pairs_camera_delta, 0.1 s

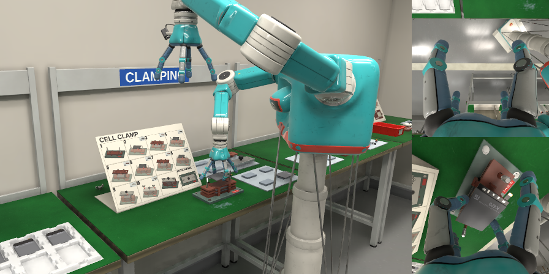R 56 161 1471, -1 97 26, 47 24 -85, 58, tips 0 -35 123, 84 0 118, 0 36 123, -84 0 118. L -52 -156 897, -2 97 25, 7 -25 97, 126, tips 0 73 123, 73 0 123, 0 -73 123, -73 0 123. Base. Camera 614, 2 -97 -25

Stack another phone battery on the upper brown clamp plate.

R: position x=+1 y=+17 z=+4 grip=-15 thumb thumb_x=+0 thumb_y=+5 thumb_z=-1 index index_x=+0 index_y=+0 index_z=+0 middle middle_x=+0 middle_y=-8 middle_z=-2 ring ring_x=-3 ring_y=+0 ring_z=-3 | L: position x=+0 y=+0 z=+0 rotation rx=+0.0 ry=+0.0 rz=+0.1 | base forward=+0 left=+0 turn_left=+0.0
